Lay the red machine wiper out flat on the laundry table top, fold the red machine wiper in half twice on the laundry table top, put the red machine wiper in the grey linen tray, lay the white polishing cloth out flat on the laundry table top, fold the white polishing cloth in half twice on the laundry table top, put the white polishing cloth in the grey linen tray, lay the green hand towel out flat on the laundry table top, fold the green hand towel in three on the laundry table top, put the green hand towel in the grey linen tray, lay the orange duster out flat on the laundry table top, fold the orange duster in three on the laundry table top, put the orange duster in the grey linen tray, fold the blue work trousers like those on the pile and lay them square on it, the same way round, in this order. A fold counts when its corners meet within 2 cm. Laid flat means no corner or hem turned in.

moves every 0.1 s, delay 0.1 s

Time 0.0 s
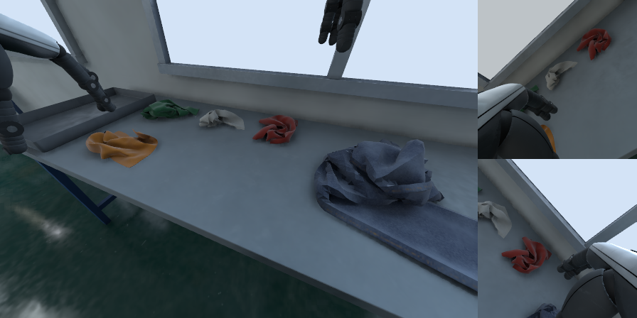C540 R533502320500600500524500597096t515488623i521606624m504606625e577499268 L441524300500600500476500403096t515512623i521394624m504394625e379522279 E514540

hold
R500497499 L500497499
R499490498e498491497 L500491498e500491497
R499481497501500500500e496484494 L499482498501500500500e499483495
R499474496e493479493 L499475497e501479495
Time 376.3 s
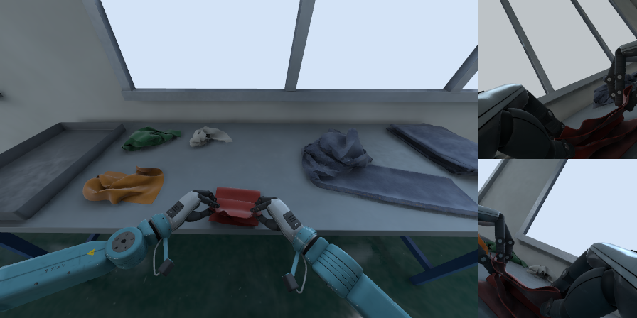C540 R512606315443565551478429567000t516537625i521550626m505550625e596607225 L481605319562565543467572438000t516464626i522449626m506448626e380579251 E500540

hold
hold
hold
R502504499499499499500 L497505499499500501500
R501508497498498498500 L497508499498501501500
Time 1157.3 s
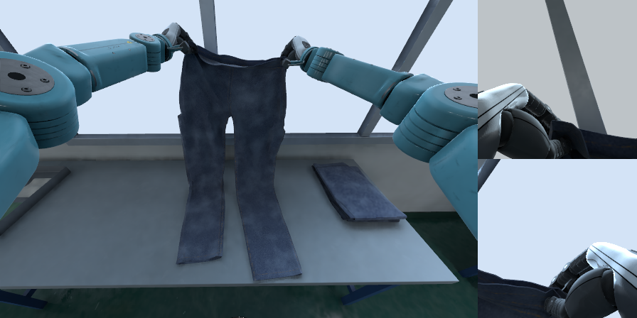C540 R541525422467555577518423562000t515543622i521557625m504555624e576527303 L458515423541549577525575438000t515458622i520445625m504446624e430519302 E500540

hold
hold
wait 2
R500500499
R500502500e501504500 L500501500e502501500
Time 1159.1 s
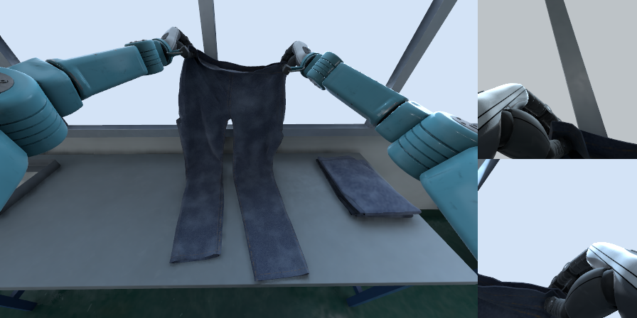C540 R541528418467555577517423562000t515543622i521557625m504555624e581539302 L458518419541550576525574438000t515458622i520445625m504446624e421523300 E500540

R500518500e504526504 L499518499e491524503
R500520500e504529505 L500520500e491526504
R500521500e504532505 L500522500e490529504
R501522500e504532505 L500523500e490530505
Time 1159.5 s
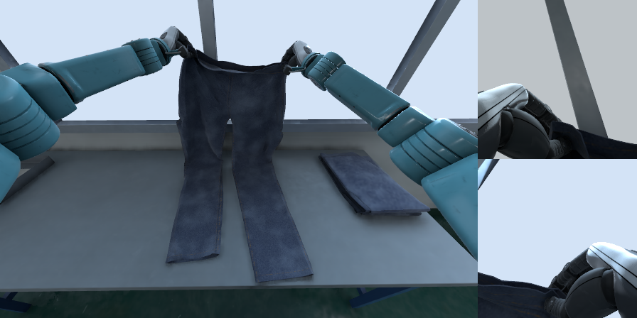C540 R541527416467555577518423562000t515543622i521557625m504555624e582540301 L458518417541550576525574438000t515458622i520445625m504446624e418523299 E500540

R500522499500500500500e503532505 L500522500e491530505
R500521499e503529505 L500520499e492528505
R500518500e503527505 L500519499e492527505
R501520500e503530505 L500520500e492530505
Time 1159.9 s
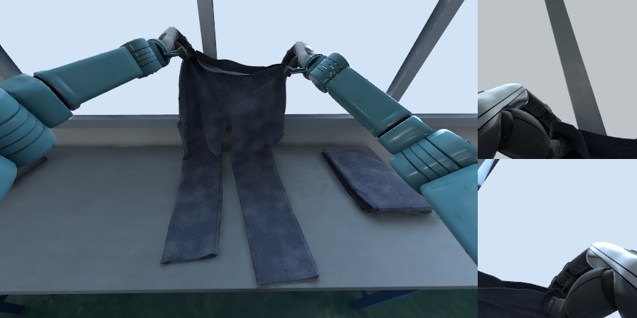C540 R541528413467555577518424562000t515543622i521557625m504555624e584544299 L458518413541550576525574438000t515458622i520445625m504446624e414527297 E500540

R500521499e502531505 L500520500e493531506
R500518500e502528505 L500518500e493528505
R500517499e501529506 L500518499e493530506
R500521499e501533506 L500521499e494534506
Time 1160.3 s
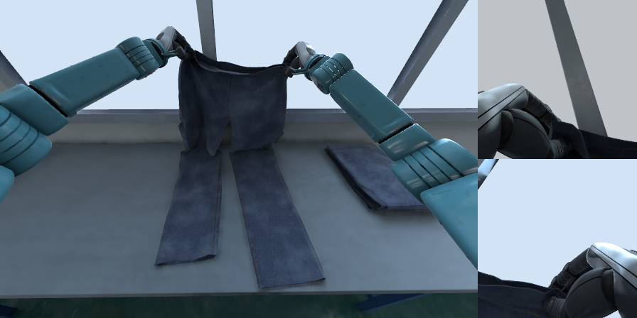C540 R541527409467555577518424562000t515543622i521557625m504555624e585548298 L458518410541550576525574438000t515458622i520445625m504446624e411530296 E500540

R500520500e500532506 L500520499e494534506
R500517499e499531506 L500517499e495533507
R500513498e499530507 L500512498e497532507
R500509498e497525506 L500509498e499529507
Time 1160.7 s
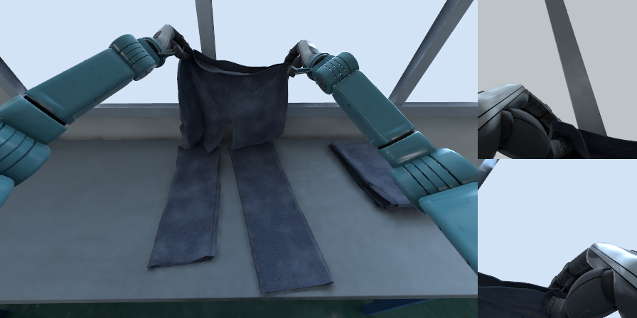C540 R541526405467555577518424562000t515543622i521557625m504555624e585552296 L458516405541550576525574438000t515458622i520445625m504446624e409535294 E500540

R500504499501500500500e495516504 L500504498501500500500e502522505
R500499498e496507501 L500499498e503511502
Re498502500
hold
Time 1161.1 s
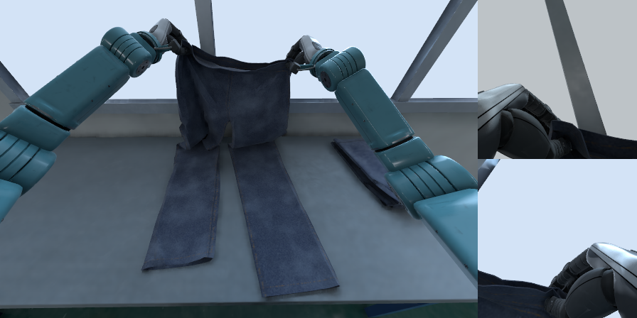C540 R541523402467554577517423561000t515543622i521557625m504555624e583555296 L458513402541549576525575438000t515458622i520445625m504446624e409539294 E500540

hold
hold
hold
hold
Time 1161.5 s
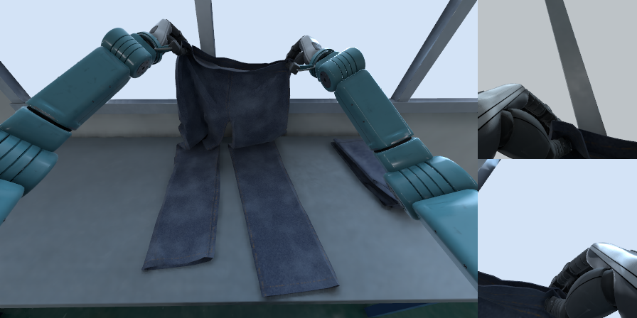C540 R541523402467554577517423561000t515543622i521557625m504555624e583555296 L458514403541549576525574438000t515458622i520445625m504446624e409539294 E500540

hold
hold
hold
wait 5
R501508490495496504500 L498510491495504496500
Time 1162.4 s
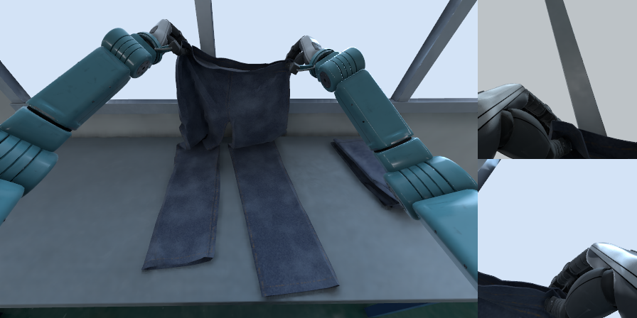C540 R541524402467554577517423561000t515543622i521557625m504555624e583555296 L458514403541549576525574438000t515458622i520445625m504446624e409539294 E500540

R502515481489492508500 L497521482490508493500
R503519476487490509500 L496525478488510491500
R502518476487490509500 L496524478488511491500
R502520478487490509500 L497525479487511491500
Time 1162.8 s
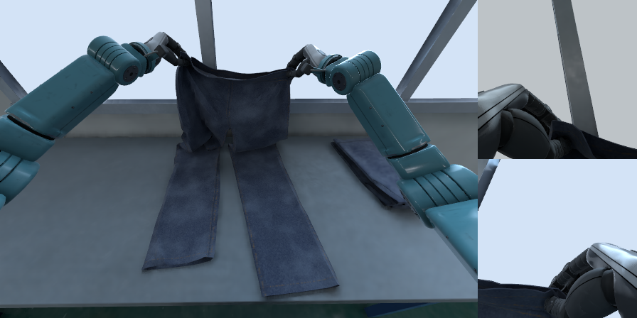C540 R541530394453560565518434573000t515543622i521557625m504555624e589557293 L457522395554554565525563426000t515458622i520445625m504446624e403542291 E500540

R502519480487490509500 L498526479488510491500
R501522481490492507500 L499529479490508493500
R501524483493495504500 L499532480493506495500e483511486
R501527484494497503500 L500533482494504497500e484512486
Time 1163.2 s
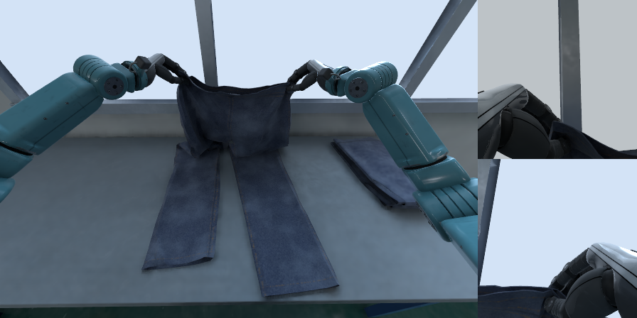C540 R541539385440563549515449585000t515543622i521557625m504555624e596561289 L457534386568556548521548415000t515458622i520445625m504446624e394545285 E500540

R501526485494498503500 L500533483494504497500e486513487
R501527485494498503500 L500533483494504497500e488514488
R501526485494498503500 L500533483495504497500e489512487
R501526484494497503500 L500533482495503497500e490511487
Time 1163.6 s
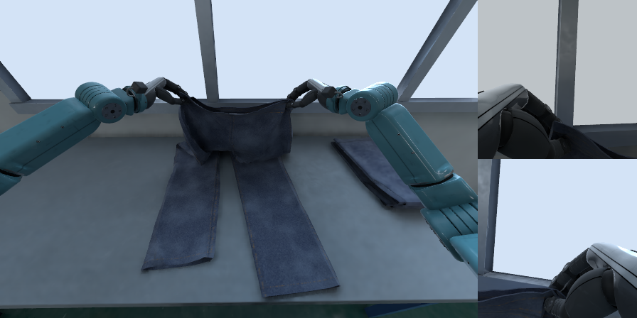C540 R541551377435564541514458590000t515543622i521557625m504555624e602568282 L457549377573556539518540410000t515458622i520445625m504446624e387552278 E500540

R501527486495497503500 L500534484495503497500e491511488
R500529495498499501500 L499533493
R500530504500501499500 L500533503500500501500
R499531509502501498500 L500532509502498502500
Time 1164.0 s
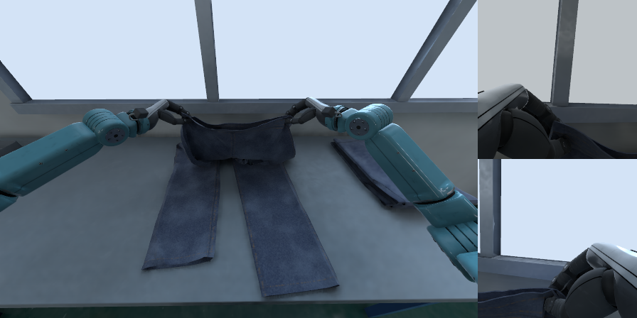C540 R541562374433565537513461591000t515543622i521557625m504555624e604573278 L457562374575555535517535408000t515458622i520445625m504446624e385556275 E500540

R499532509503501498500 L500531510503497502500
R499532508503501499500 L500532509503497502500
R500531509503502498500 L500533510503498502500
R501528514503502498500 L501527514504498502500
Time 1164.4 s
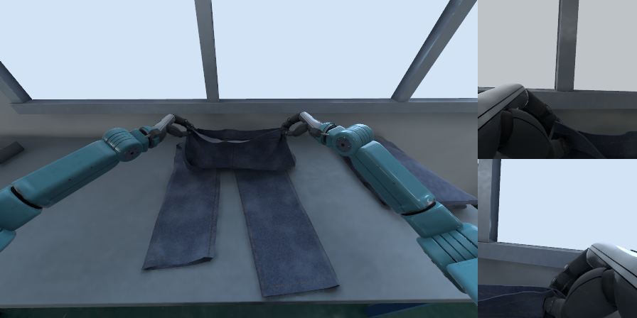C540 R541577379436565541514457589000t515543622i521557625m504555624e600580276 L457577379572556540519540410000t515458622i520445625m504446624e389566276 E500540

R501523519504502498500 L501522519504498503500
R501520521505502498500 L500520521504497503500
R500519520505502498500 L500520521505497502500
R499520520504502498500 L499520521504497502500
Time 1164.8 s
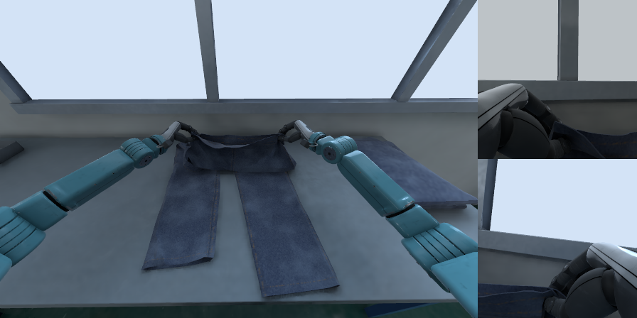C540 R541586387439564547514451586000t515543622i521557625m504555624e595582278 L457586387569556546520546414000t515458622i520445625m504446624e397571279 E500540

R500520522505502497500 L499518522505497503500
R500518526507504496500 L500516525507495505500
R500517529510506495500 L501516529509493506500
R498517531511508494500 L501516531510492507500
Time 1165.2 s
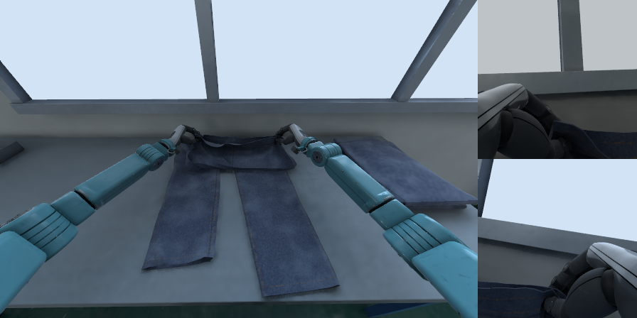C540 R541593397444562554515444581000t515543622i521557625m504555624e589581282 L457592396563555554522554419000t515458622i520445625m504446624e404574283 E500540

R498516529510508494500 L501516529510493507500
R498510517506505496500 L501511518506495504500
R500503506
R501500501
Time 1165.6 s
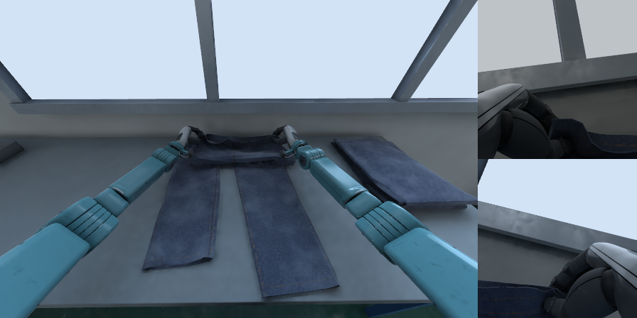C540 R541598406453559565518434573000t515543622i521557625m504555624e577579288 L457598406555553564524564427000t515458622i520445625m504446624e421577289 E500540

L500500500
hold
hold
hold
hold
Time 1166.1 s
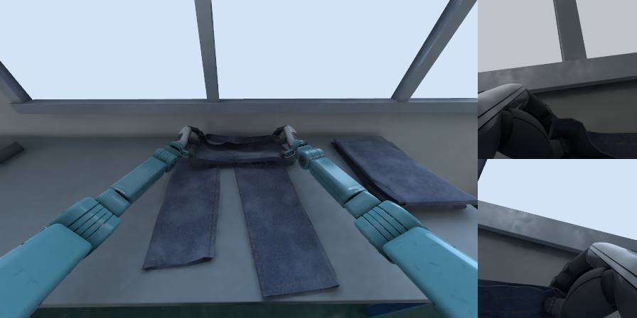C540 R541598406453559566518434573000t515543622i521557625m504555624e576579288 L457598406555553565524564427000t515458622i520445625m504446624e422577289 E500540

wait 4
Rt503518492i499484493m501495497 L500501500t503480492i500515494m501505497
Rt502505498i500493497m501500499 Lt501493497i501506497m501500499
Rt501493502i501502500m500505501 Lt500506501i501496500m500494500
Rt500489502i501505500m500506501 Lt499510502i500494501m500493501
Rt500488502i500505500m500506501 Lt499511502i500494501m500493501
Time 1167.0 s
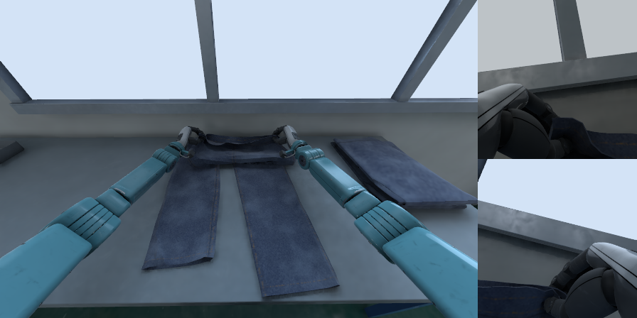C540 R541598406453559565518434573001t515541622i521558625m504557624e576579288 L457598406555553565524564427001t516459623i521443625m504443624e422577289 E500540

Rt500491502m500503501 Lt499508501m500497500
Rt500497501 Lt500502500i500499500m500499500
hold
Rt500496500i500506501m500506500 Lt500504500i500495500m500495500
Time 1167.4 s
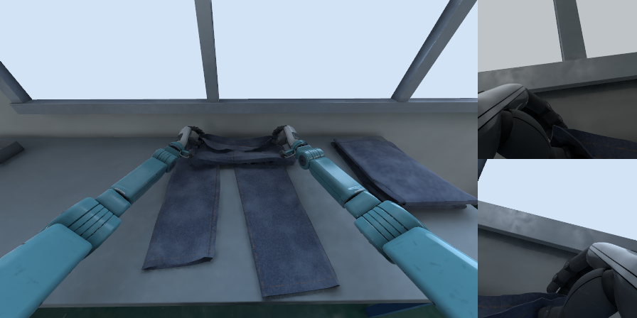C540 R541598406453559566518434573018t515530625i521563625m504563626e576579288 L457598406555553565524564427017t515470624i521437626m504437625e422577289 E500540

Rt500494500i500507501m500507500 Lt500507500i500493500m500493500
Ri500506500
hold
hold
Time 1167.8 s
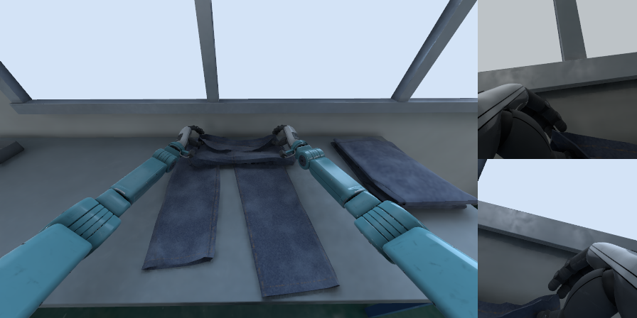C540 R541598406453559566518434573030t515524625i521569626m504569626e577579288 L457598406555553565524564427030t515476624i521431626m504431625e422577289 E500540

hold
hold
Rt500501500i500499500m500499500
Rt500495500i500505500m500505500 Lt500505500i500494500m500495500
Rt500492500i500508500m500508500 Lt500508500i500492500m500492500
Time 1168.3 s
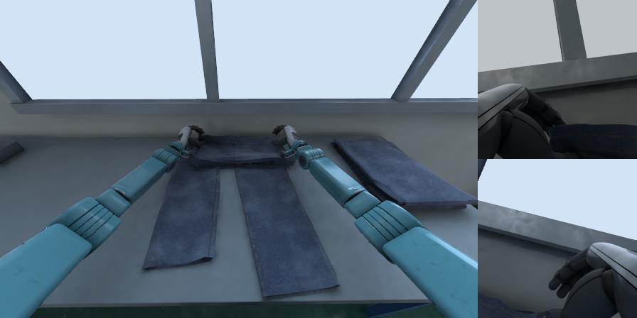C540 R541598406453559566518434573031t515524625i521570625m504570626e577579288 L457598406555553565524564427031t515476624i521431626m504430625e422577289 E500540

hold
hold
hold
hold
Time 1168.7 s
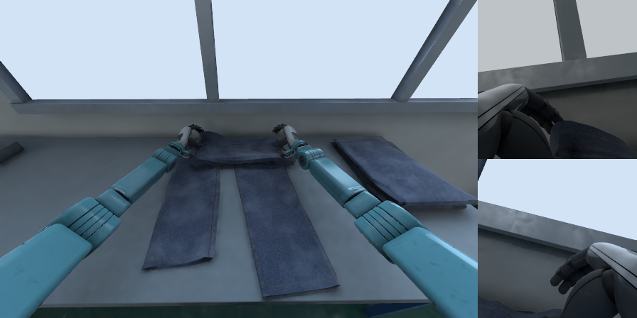C540 R541598406453559566518434573046t515517625i521578625m504577626e576579288 L457598406555553565524564427046t515483624i521423626m504423625e422577289 E500540

hold
hold
R506495498 L494495499500501500500
R515488494499499500500 L484487496499502500500
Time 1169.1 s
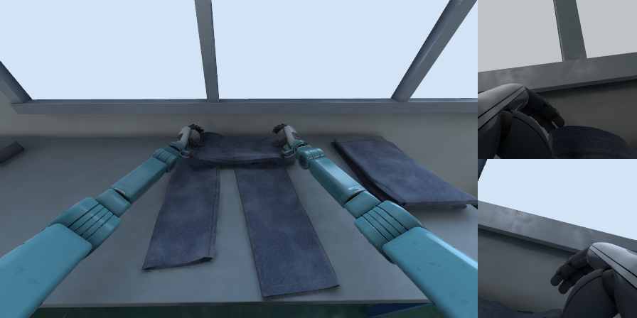C540 R541598406453559565518434573046t515516625i521578625m504578626e577579288 L457598406555553565524564427046t515484624i521423626m504422625e421577289 E500540

R521483492499498500500 L478481493499503500500
R522481492498498500500 L478482492499503500500
R522481493498498501500 L479483492498503499500
R522481493i500499500m500499500 L479483492498504499500
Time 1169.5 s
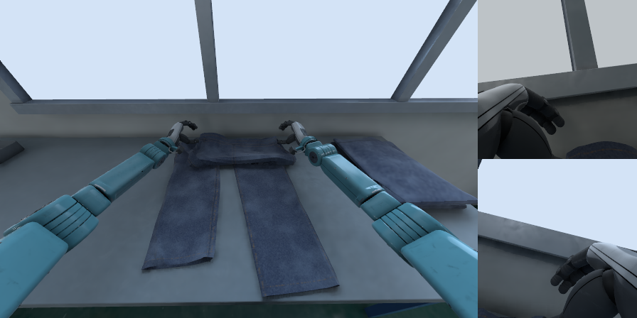C540 R548592404452560564516435574046t515516625i521578625m504578626e586577286 L450591404557554562522563426046t515484624i521423626m504422625e411573287 E500540

R519480483498497500500 L481480484498505501500
R515478469498494498500t500501500 L485479471498506503500t500499500i500501500m500501500
R512476459498492498500i500499500 L489477460498507505500
R510476457497492498500m500499500e545479473 L492476457499508505500
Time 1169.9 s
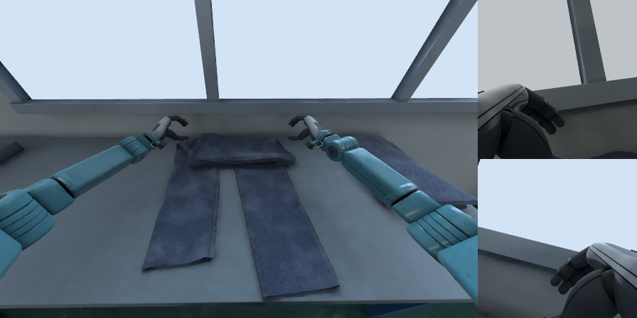C540 R557582394449562559511437577045t515517625i521577625m504577626e605572278 L441582394560557556515561422046t515483624i521423626m504423625e392561280 E500540

R509477457497491497500i500499500e542473473 L492477457499508505500t500499500i500501500m500501500
R510478457497491497500t500501500e538471472 L491478457498508505500i500502500
R510478456497491498500i500499500e534470470 L490477458498508505500t500497500i500503500
R510477456497492498500m500499500 L490476458498508505500t500499500i500501500m500501500
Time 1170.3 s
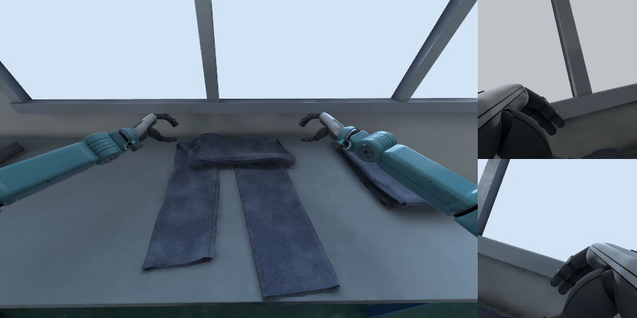C540 R561574378445566552501439579044t515517625i521576625m504576626e617564269 L438574378561562550503561421044t515483624i521424626m504424625e380552270 E500540

R507483468498493498500 L492483469498507504500
R503492485 L496492485
hold
hold
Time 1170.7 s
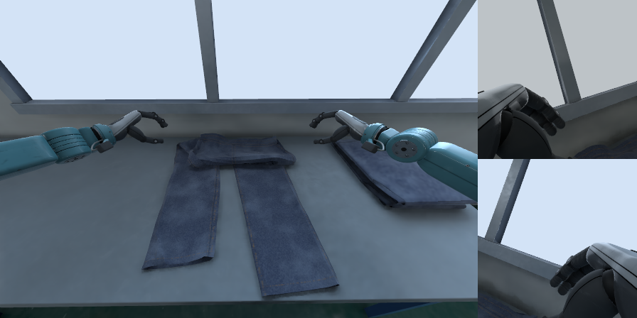C540 R564567365443569545493441581043t515518625i521575625m504575626e626556260 L435567366561566544494559419041t515481624i521425626m504425625e374538262 E500540

hold
R500499499
hold
L500500501
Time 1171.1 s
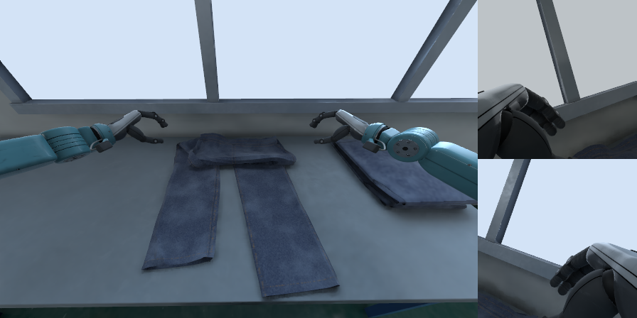C540 R564567365443569545493441581042t515518625i521575625m504575626e626555260 L435567366561566543493559419042t515482624i521425626m504425625e374537262 E500540

L500500501
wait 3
B495502500
B485507500
B471514500
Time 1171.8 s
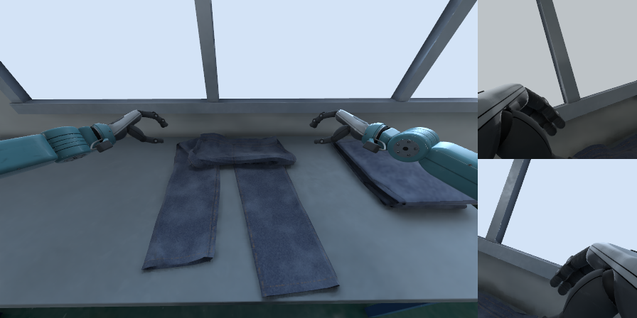C540 R564567365443569544493442581042t515518625i521575625m504575626e625555258 L435567366561567543493558419042t515482624i521425626m504425625e373537260 E500540

B459519500
L499499498 B452523500
B450524500
B454522500
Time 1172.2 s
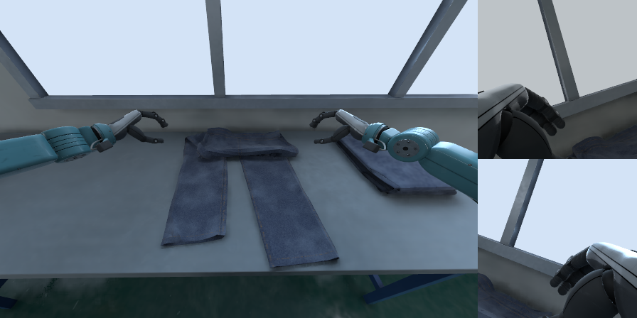C540 R564567365443569545493441581042t515518625i521575625m504575626e626555260 L435567366561566543493559419042t515482624i521425626m504425625e374537262 E500540

B462518500
B474512500
B488505500
hold
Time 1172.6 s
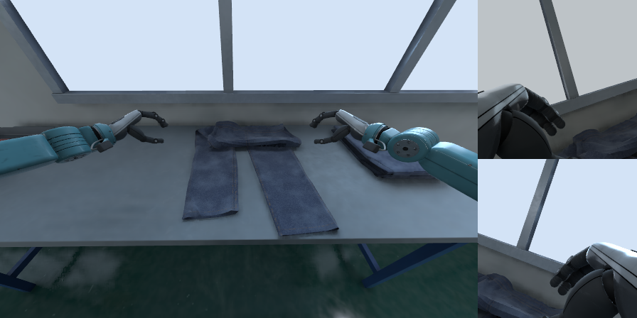C540 R564566365443569545493441581042t515518625i521575625m504575626e626556261 L435567366561566543493559419042t515482624i521425626m504425625e374537263 E500540

hold
hold
hold
hold
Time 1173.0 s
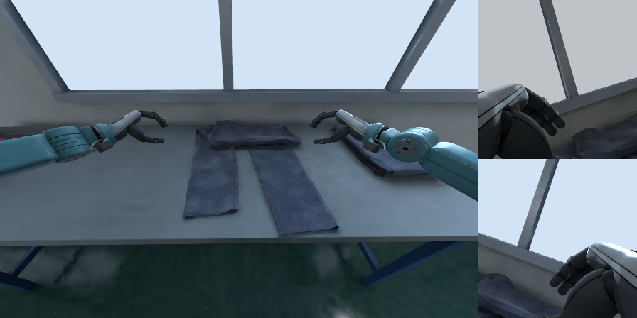C540 R564567365443569545493441581042t515518625i521575625m504575626e626555260 L435567366561566543493559419042t515482624i521425626m504425625e374537262 E500540

hold
R496510487500497498500t500501500i500499500 L514510489500502502500
R491519473500495497500i500499500m500499500 L529519478501505504500i500501500
R489524467500494496500t500501500 L535523474501506505500t500499500m500501500
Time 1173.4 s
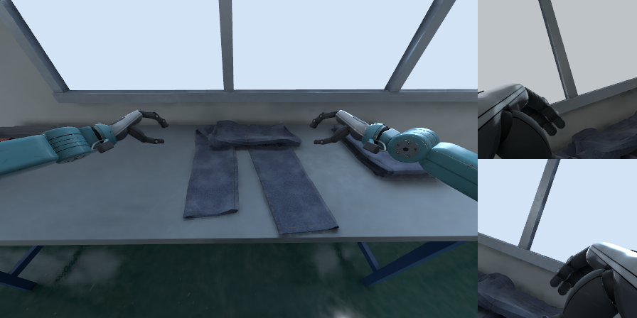C540 R563570361443570543489442580042t515518625i521575625m504575626e627556257 L439570363561568542490558419042t515482624i521425626m504425625e373542261 E500540

R489523467500494496500t500502500 L534523476501506505500t501500500m499500500
R488524467500493496500i500499500 L535523477500506505500t500499500m500501500
R487525466501493496500i500499500m500499500 L535523476500506505500i500501500m500499500
R486525466500493496500 L535524476501506504500t500496499i500503499m500501500
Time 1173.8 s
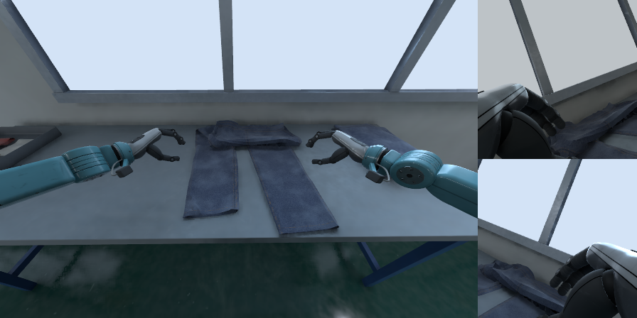C540 R559578349443573539480442579040t515520625i521574625m504574626e630555251 L452579354559571538480558421041t515481624i521426626m504425625e374549261 E500540

R485525467500493496500i500499500 L534524476501506504500t500498500i500501500m500502500
R486524468500494496500 L534524477500506505500t500497500i500502500m500501500
R487523467500494497500t500501500m500499500 L535523477500506505500t500500501i500499500m500501500
R488524467500493496500i500499500 L536524477501506505500m500501500
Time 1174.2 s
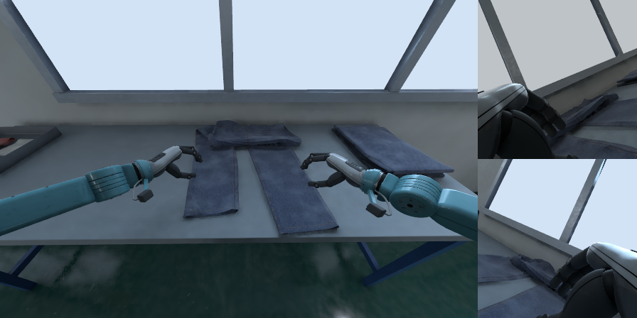C540 R553590333444576534469443576038t515520625i521573625m504573626e632557243 L468590342557575533469557424036t515478624i521428625m504427625e378561263 E500540

R488524470500494496500 L534525478501505505500t500501500i500499500e513520508
R492523481500496498500 L521523486e510516504
R497521492 L508521494
R499519499 L501520499
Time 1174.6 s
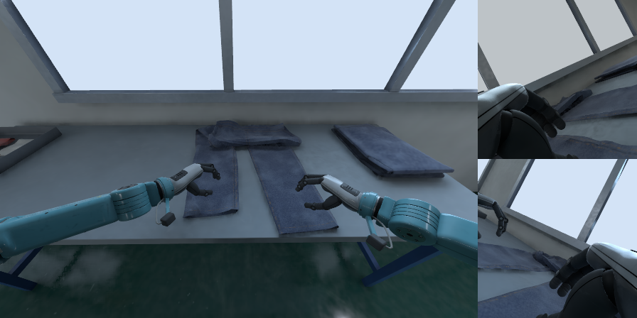C540 R549599323445578531461444573037t515521625i521572625m504572626e632559240 L479599335554578531461556427036t515479624i521427625m504427625e381567265 E500540

R499519500 L499518501
R499516500 L500514500500501500500
R499511500 L500511498
R495505496 L500506490
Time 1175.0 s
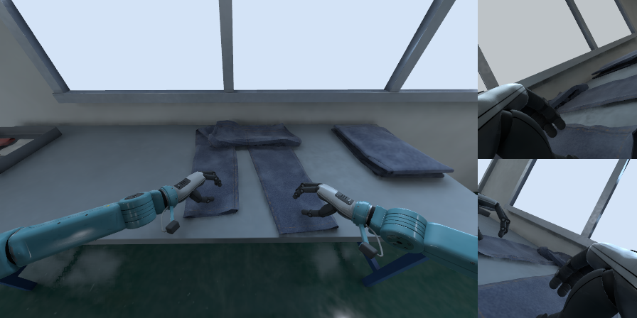C540 R549607323445578530461444573037t515521625i521572625m504572626e631563240 L479606335555578530461556427037t515479624i521427625m504427625e383572264 E500540

R492502491 L500502483
R489501488 L500500478
R488501489 L500500477
R488500489t500499500 L500501476
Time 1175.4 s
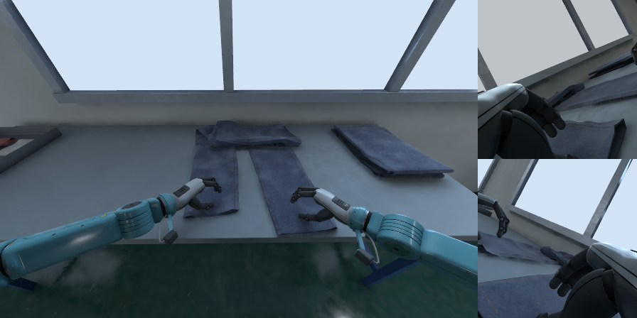C540 R545608319445578530461444573035t515522625i521572625m504572626e629570236 L479608328555578530461556427036t515478624i521427625m504427625e381575258 E500540

R488500489 L501501477
R488500489t500498500 L501501477
R489500489 L500501477t500502500
R488500488t501498500 L499500476
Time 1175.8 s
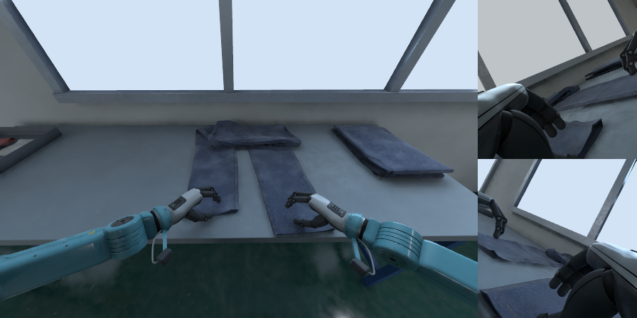C540 R541608315445578530461444573035t515522624i521572625m504572626e627575233 L479608319555578530461556427036t515478624i521427625m504427625e379576253 E500540

R489500489t501498500 L499499477e494499488
R493500494 L500499485e496498493
R497500498t501498500 Le498499498
hold
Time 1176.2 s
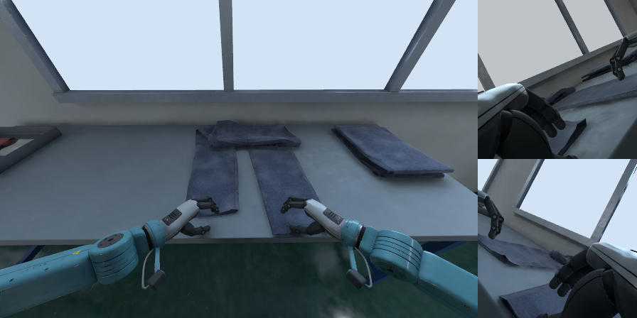C540 R537608311445578530461444573036t515521624i521572625m504572626e625579230 L479608310555578531461556427037t515479624i521427625m504427625e377576248 E500540

hold
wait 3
R500501501
hold
hold
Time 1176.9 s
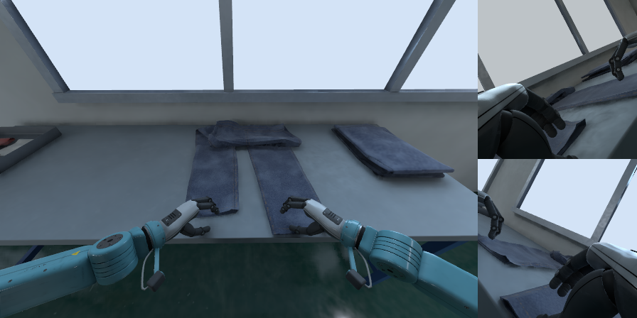C540 R537608311445578530461444573037t515521624i521572625m504572626e625579230 L479608310555578530461556427037t515479624i521427625m504427625e377576248 E500540

hold
R502494505497502495500t500501500i500499500m500499500 L500494507497497504500t500498500i500501500
R503488510494505491500t500506499i500496499m500497499 L500488514494495509500t500494499i500504499m500502499
R504486512492506489500t499501500i500499500m500499500 L500485518492494511500t500499500i500501500m500500501
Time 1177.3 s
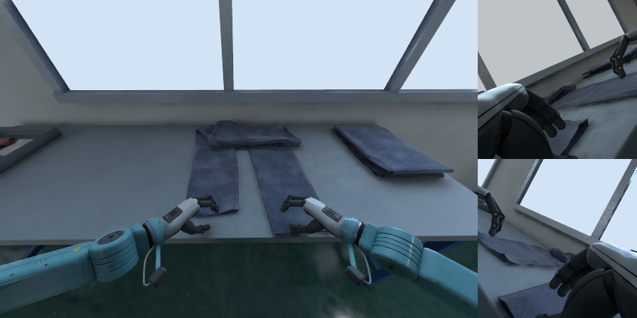C540 R537606313451583528460450577034t516522624i521571625m504571625e624580232 L479605313549582529461551423034t515477624i521429625m504428625e378573254 E500540

R504487511492506489500t500506499i500497499m500498499 L499487518492494511500t500494499i500504499m500502500
R505493512492506488500t500500501i500500501m500499500 L500493520491495512500t500500501i500500501
R505500513491506487500t500502500i500499500 L500500524490495513500t500497500i500502500
R505504514490505487500t500498501i500501501 L501504525490495514500t501492498i500505499m500503499
